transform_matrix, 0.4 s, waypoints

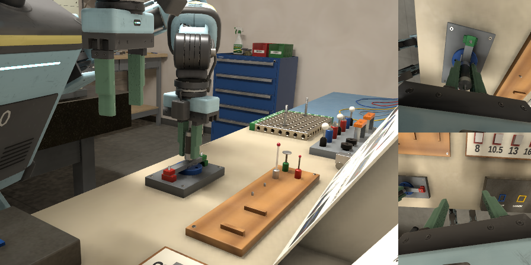R 440 -131 212, 0 0 -100, 0 -100 0, 70. L 454 124 64, 0 0 -100, 96 -29 0, 19. Camera 696 -588 310, -29 92 -26, 95 31 4
right matrix: 1.000 -0.004 0.003 0.440 -0.004 -1.000 0.003 -0.131 0.003 -0.003 -1.000 0.212; gripper: 0.070
left matrix: 0.288 0.958 -0.002 0.454 0.958 -0.288 -0.001 0.124 -0.002 -0.002 -1.000 0.064; gripper: 0.019

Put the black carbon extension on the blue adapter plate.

right matrix: 1.000 -0.004 0.003 0.440 -0.004 -1.000 0.003 -0.130 0.003 -0.003 -1.000 0.212
left matrix: 0.280 0.960 0.002 0.454 0.960 -0.280 0.001 0.124 0.001 0.002 -1.000 0.062; gripper: 0.000
